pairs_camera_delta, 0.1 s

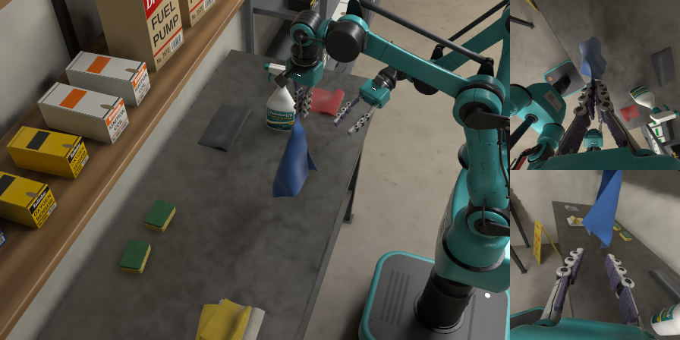R 276 -138 1675, -68 71 -16, -68 -54 50, 44. L 126 -160 1473, 3 66 75, -81 -42 40, 2. Camera 1399, -2 -66 -75

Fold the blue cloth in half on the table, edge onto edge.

R: position x=+3 y=+4 z=-2 rotation rx=+0.0 ry=+0.8 rz=+0.9 grip=-3 | L: position x=-2 y=+0 z=+1 rotation rx=-0.3 ry=-14.9 rz=-16.2 grip=-2
